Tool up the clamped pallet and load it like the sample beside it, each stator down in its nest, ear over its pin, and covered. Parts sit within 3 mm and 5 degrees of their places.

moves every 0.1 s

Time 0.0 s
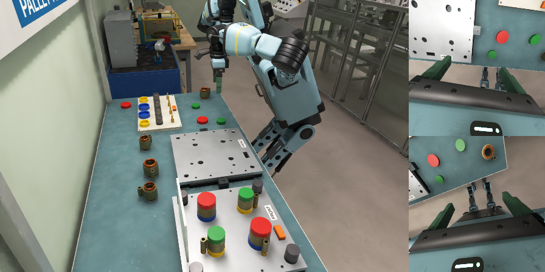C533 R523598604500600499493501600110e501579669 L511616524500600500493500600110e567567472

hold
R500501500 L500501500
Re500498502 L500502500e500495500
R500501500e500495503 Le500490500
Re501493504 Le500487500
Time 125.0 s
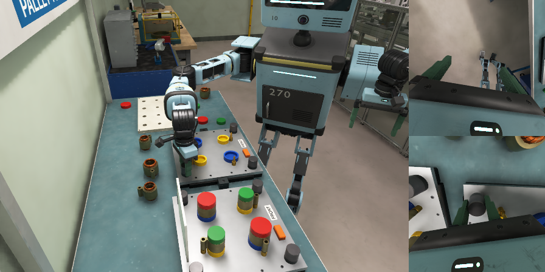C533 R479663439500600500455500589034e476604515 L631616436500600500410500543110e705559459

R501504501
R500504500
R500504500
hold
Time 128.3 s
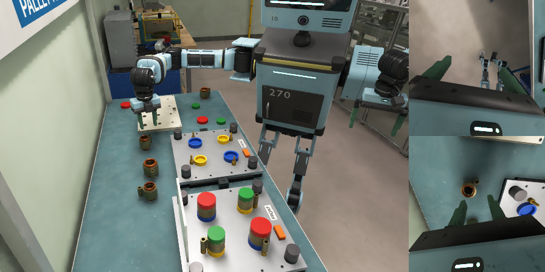C533 R437648494500600500588500548047e459599568 L631616436500600500410500543110e705559459

B507500511
B517500528
B527500544
B531500550
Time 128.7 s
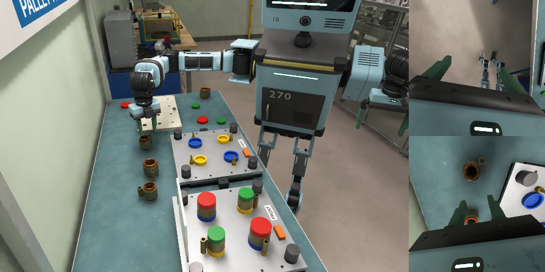C533 R440648477500600499584500555047e455599551 L637616433500600500407500536110e709559461

B529501546
B520501532
B507500513
hold
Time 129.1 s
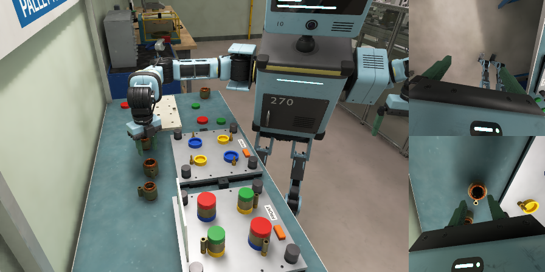C533 R444648450500600500578500563047e452599528 L645616427500600501404500527110e714559463

hold
hold
hold
hold
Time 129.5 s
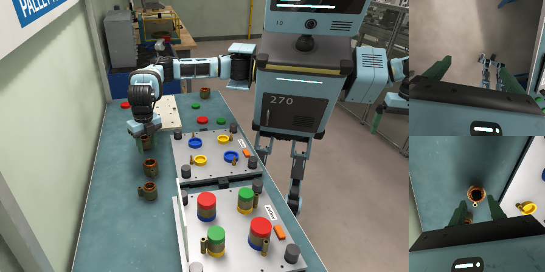C533 R444648453500600500578500563047e452599529 L645616428500600500404500527110e713559463

hold
hold
hold
hold
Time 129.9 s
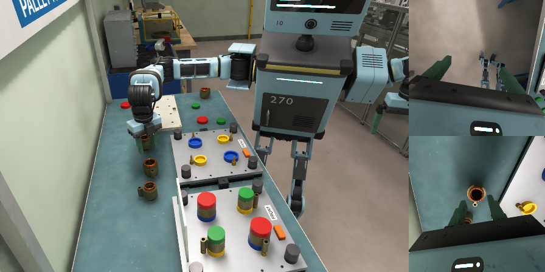C533 R444648453500600500578500563047e452599529 L645616428500600500404500527110e713559463

R500504499500509500531
R500510499500519500500
R500517498500523500500
R500522499500522500500
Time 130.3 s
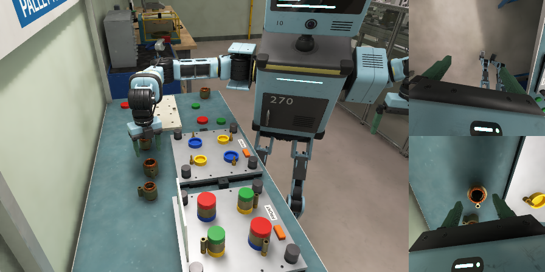C533 R444652452500600500590500544075e452601529 L645616428500600500404500527110e713559463

R500519500500522500500
R500512501500521500500
R500505500500513500500
R500502500
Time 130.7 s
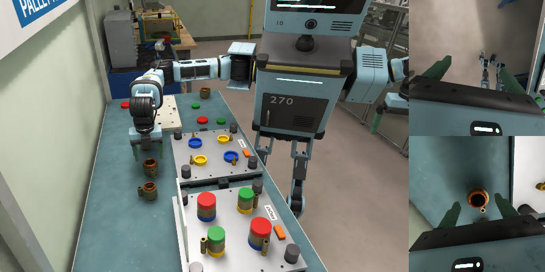C533 R444658452500600500599500517078e452602529 L645616428500600500404500527110e713559463

hold
hold
R500504498
R501510497
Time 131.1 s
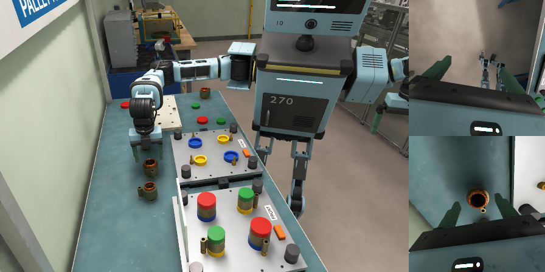C533 R444659451500600500599500517078e452602528 L645616428500600500404500527110e713559463

R501520498
R501527499
R501527500
R500520500
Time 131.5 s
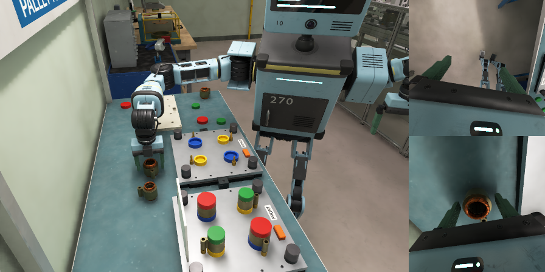C533 R444670451500600500599500517078e453605527 L645616428500600500404500527110e713559463

R500510500
hold
hold
hold
R500500500500500500460
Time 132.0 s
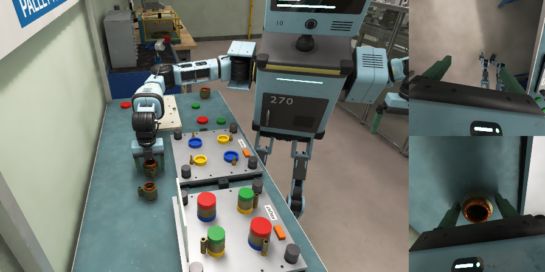C533 R444671451500600500599500517078e453606527 L645616428500600500404500527110e713559463

R500500500500500500460
R500500500500500500460
R500500500500500500460
R500500500500500500490
R500500500500500500490
R500496500500500500490
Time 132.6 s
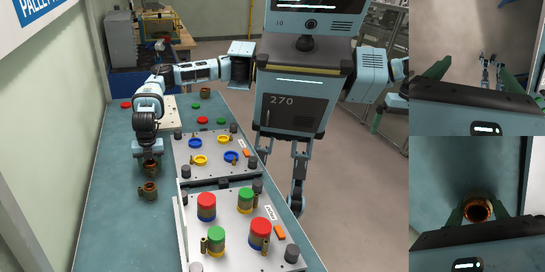C533 R444671451500600500599500517057e453606527 L645616428500600500404500527110e713559463

R500489500500501500500
R505479500
R514470501500502500500
R528465504500502500500e499488505
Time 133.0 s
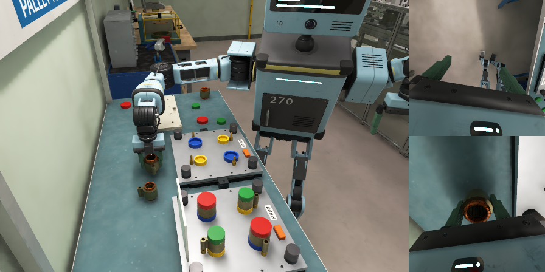C533 R446666451500600500599500516057e452604528 L645616428500600500404500527110e713559463

R543464506500502500500e499488507
R552470509500502500500e499491505
R556478510500503500500e500494499
R558482510e501496494
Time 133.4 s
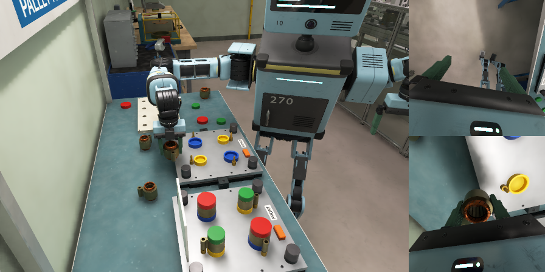C533 R465653454500600500599500512057e452600530 L645616428500600500404500527110e713559463

R560485509500502499500e502496489
R562490510500502499500e503496484
R562493510500502500500e504497479
R562496510500502500500e506497473
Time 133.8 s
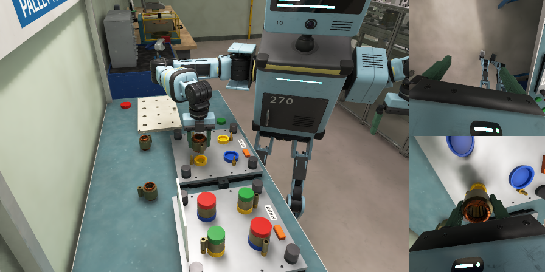C533 R494648459499600500600501509057e453599524 L645616428500600500404500527110e713559463

R560499510500502499500e510497467
R555504509501502499500e510500467
R545507507500503499500e511502470
R532508505e509502478
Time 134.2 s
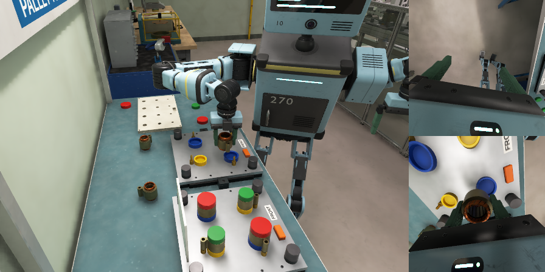C533 R518649462500600500600500505057e457599510 L645616428500600500404500527110e713559463

R519509504500501500500e506504486
R510506502500501500500e503503493
Re501501498
R500500500
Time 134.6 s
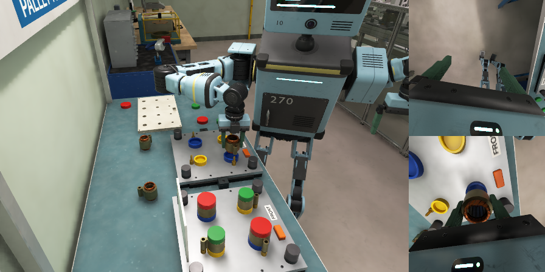C533 R523653463500600500600500504057e459600506 L645616428500600500404500527110e713559463

hold
hold
R500499500
R500501501
R499502502
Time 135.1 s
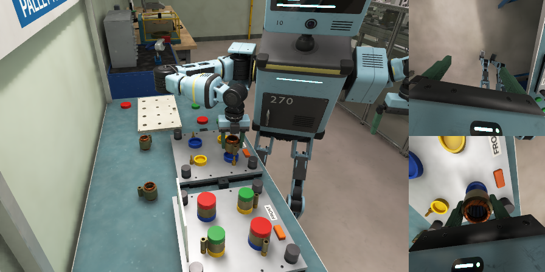C533 R523653463500600500600500504057e459601506 L645616428500600500404500527110e713559463

R499503501
R500504500
R501504500
R501503500
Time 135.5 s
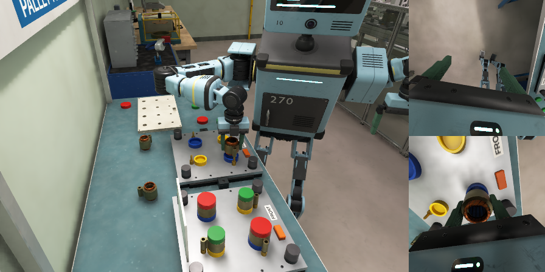C533 R522656464500600500600500504057e459602507 L645616428500600500404500527110e713559463

R501503500
R500503500
R500503500
R500503500
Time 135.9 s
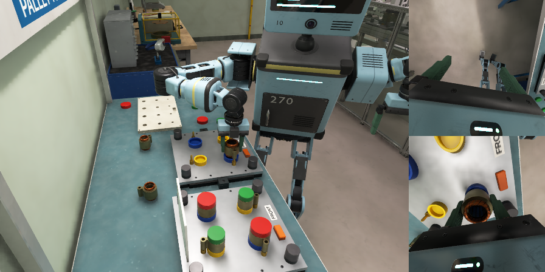C533 R523658464500600500600500504057e459603507 L645616428500600500404500527110e713559463

R500504500
R500504500
R500503501
R500504500
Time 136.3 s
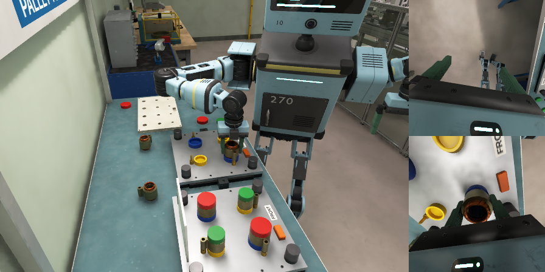C533 R523660464500600500600500504057e459604507 L645616428500600500404500527110e713559463

R500505500
R501502500
hold
hold
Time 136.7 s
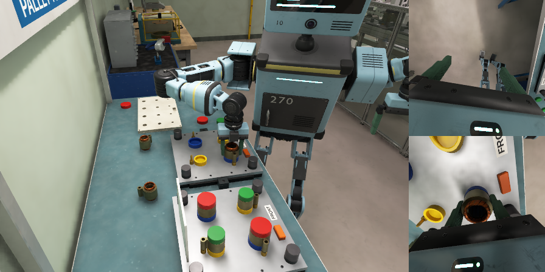C533 R523662464500600500600500504057e459605507 L645616428500600500404500527110e713559463

hold
R500500500500500500514
R500500500500500500513
hold
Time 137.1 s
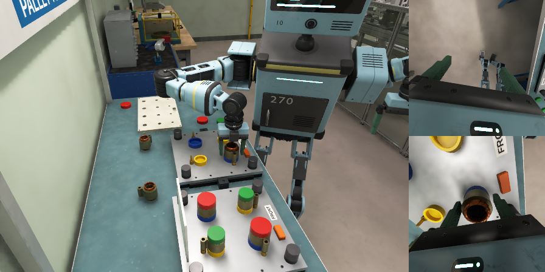C533 R523662464500600500600500504070e459605507 L645616428500600500404500527110e713559463

hold
R500497500
R500489500
R500478500
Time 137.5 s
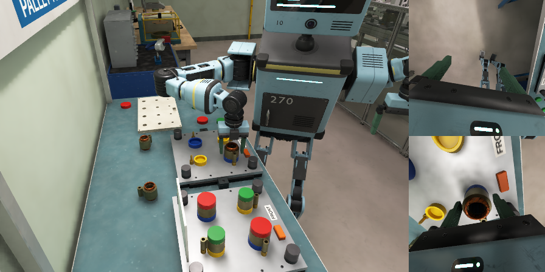C533 R523658464500600500600500504070e459604507 L645616428500600500404500527110e713559463

R500467500e499482500
R492464495500496500500e498480504
R477468486500490500500
R462477477500483500500
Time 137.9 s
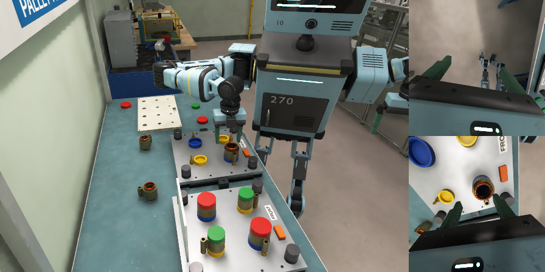C533 R516644460500600500599500514070e458597509 L645616428500600500404500527110e713559463

R451489470501476500500
R446497467500473500500
R444500466500471500500
R445501467500471501500
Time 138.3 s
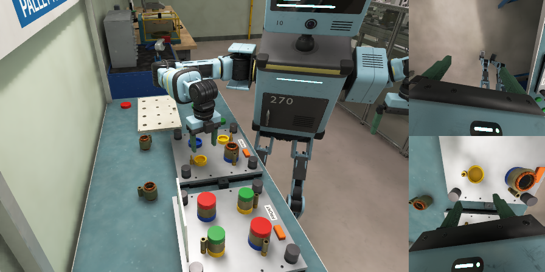C533 R493642446501600501585499552070e456598513 L645616428500600500404500527110e713559463

R445503466500471501500
R445505466499471501500e504499489
R445508466499471501500e506499485
R445512467499471501500
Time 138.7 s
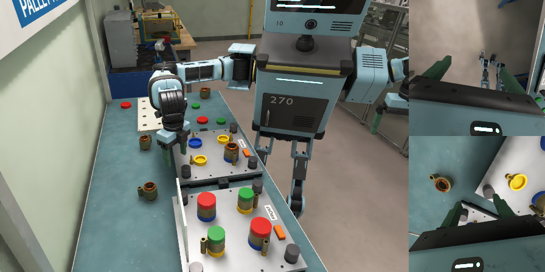C533 R472644433500600501560499580070e458598509 L645616428500600500404500527110e713559463

R447517467500470501500
R453521471500470501500
R464523477499471501500
R476522485499474501500
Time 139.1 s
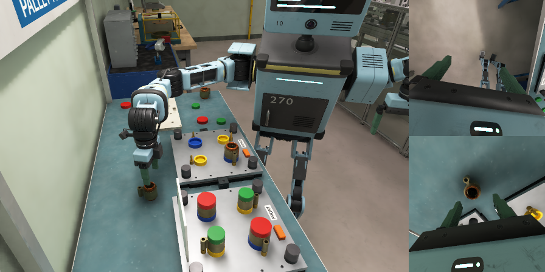C533 R452652422501600500520499598070e464601498 L645616428500600500404500527110e713559463

R488518492500479501500
R496513496500486501500
R499506498
hold
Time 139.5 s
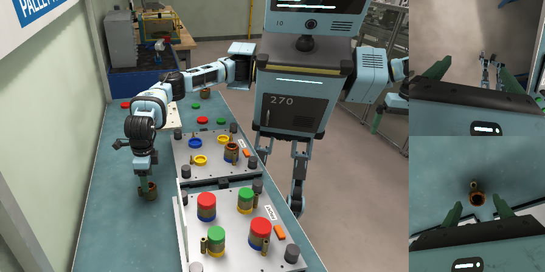C533 R448658419500600500499500600070e466603494 L645616428500600500404500527110e713559463

hold
R501510500
R502521500
R502525500
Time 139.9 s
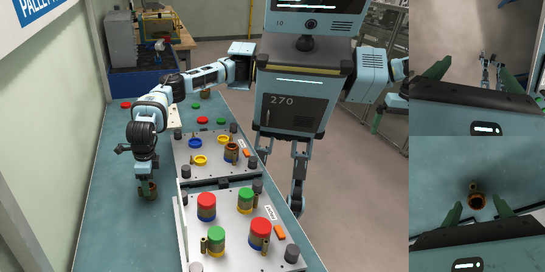C533 R449664419500600501499499600070e466605494 L645616428500600500404500527110e713559463

R501523499
R500519500
R500514500
R500507500
